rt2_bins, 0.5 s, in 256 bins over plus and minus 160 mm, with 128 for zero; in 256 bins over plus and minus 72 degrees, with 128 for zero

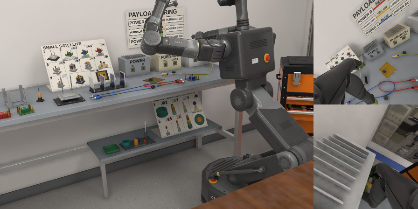R 644 -307 837, 24 0 -97, -13 -99 -3, 4, tips 16 33 107, 18 58 108, 6 45 62, -10 44 56, -22 42 51. L 452 299 1112, 0 0 -100, -100 1 0, 96, tips 15 12 123, 21 -106 124, 4 -106 125, -13 -107 122, -28 -104 102. Base. Camera -1069 1425 1341, 76 -56 -33, -60 -80 -4

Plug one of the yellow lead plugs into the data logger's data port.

0 137 127 130 128 128 128 255 128 128 128 128 128 128 128 128 128 128 128 128 128 128 128 128 128 128 128 128 128 0 128 128 128 128 128 128 128 128 128 128 128 128 128 128 128 128 128 128
